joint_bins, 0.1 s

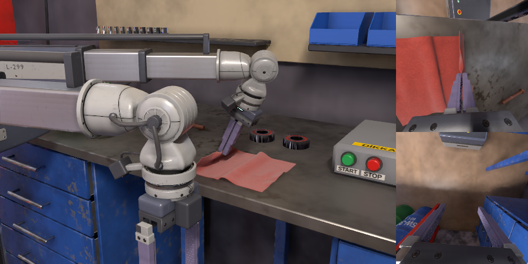R joints -17 153 157 0 -90 17, 730 36 920, 0 0 -100, 0 100 0, 80. L joints 28 123 142 -13 -112 59, 535 488 942, -42 0 -91, -91 0 42, 2. Torso joints 669. Camera 1035 -325 1279, -56 78 -29, 81 58 -1

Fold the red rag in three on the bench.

128 128 128 128 128 128 255 127 130 130 128 128 129 11 128
